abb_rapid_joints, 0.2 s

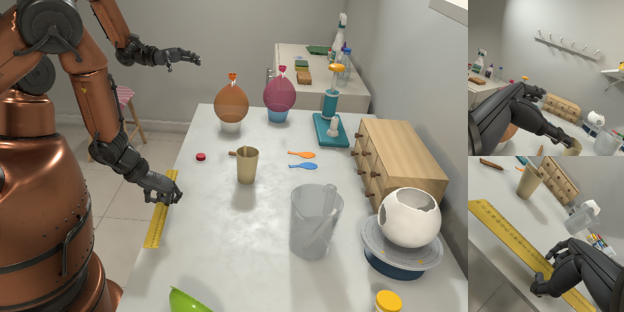R joints -34 56 -8 128 35 -37 -11, 404 37 55, -1 9 -100, 100 5 0, 18, tips 14 17 91, 14 59 92, 5 37 55, -8 36 49. L joints 62 21 -4 119 97 79 -88, 386 433 294, 64 -74 -19, -77 -60 -23, 81, tips 13 10 103, 18 -89 104, 3 -89 105, -11 -90 102. Torso joints 105. Camera 625 -701 670, -5 85 -53, 100 8 3
T_ROB_R: MoveAbsJ [-34.2,56.2,-8.3,128.3,35.4,-37.1,-11.3], vmax, fine, tool0;
T_ROB_R: g_MoveTo 17.8;
T_ROB_R: Set_thumb [13.6,17.4,91.2];
T_ROB_R: Set_index [14.1,58.9,91.8];
T_ROB_R: Set_middle [5.5,36.7,54.9];
T_ROB_R: Set_ring [-8.3,35.9,48.6];
T_ROB_L: MoveAbsJ [61.9,21.5,-3.5,119.3,97.0,79.0,-87.7], vmax, fine, tool0;
T_ROB_L: g_MoveTo 80.6;
T_ROB_L: Set_thumb [12.6,10.3,103.3];
T_ROB_L: Set_index [17.8,-89.0,104.3];
T_ROB_L: Set_middle [3.3,-89.5,105.3];
T_ROB_L: Set_ring [-10.6,-90.1,102.1];
Set_torso [105.5];

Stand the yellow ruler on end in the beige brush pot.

T_ROB_R: MoveAbsJ [-30.4,47.1,-5.3,130.5,30.5,-32.2,-9.4], vmax, fine, tool0;
T_ROB_R: g_MoveTo 3.1;
T_ROB_R: Set_thumb [13.7,24.0,89.0];
T_ROB_R: Set_index [15.3,50.8,88.7];
T_ROB_R: Set_middle [5.5,37.2,53.5];
T_ROB_R: Set_ring [-8.3,36.0,48.4];
